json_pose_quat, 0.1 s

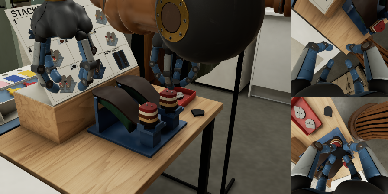R 395 -262 181, 0 -1 -100, -13 99 -1, 37, tips 0 -27 178, 28 0 178, 1 30 179, -30 1 178. L 530 40 268, 0 0 -100, -10 -99 0, 65, tips 0 42 179, 42 0 179, 0 -42 179, -42 0 179. Camera 59 504 529, 45 -78 -44, -87 -49 -1
{"right": {"position": [0.395, -0.262, 0.181], "rotation": [0.001, -0.066, 0.998, -0.005], "gripper": 0.037, "thumb": [0.000, -0.027, 0.178], "index": [0.028, 0.000, 0.178], "middle": [0.001, 0.030, 0.179], "ring": [-0.030, 0.001, 0.178]}, "left": {"position": [0.530, 0.040, 0.268], "rotation": [0.000, 0.999, -0.050, -0.001], "gripper": 0.065, "thumb": [0.000, 0.042, 0.179], "index": [0.042, 0.000, 0.179], "middle": [0.000, -0.042, 0.179], "ring": [-0.042, 0.000, 0.179]}}

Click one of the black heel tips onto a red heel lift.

{"right": {"position": [0.406, -0.217, 0.182], "rotation": [0.003, -0.014, 1.000, 0.001], "gripper": 0.022, "thumb": [0.000, -0.016, 0.173], "index": [0.012, 0.001, 0.170], "middle": [-0.001, 0.011, 0.170], "ring": [-0.012, 0.001, 0.170]}}
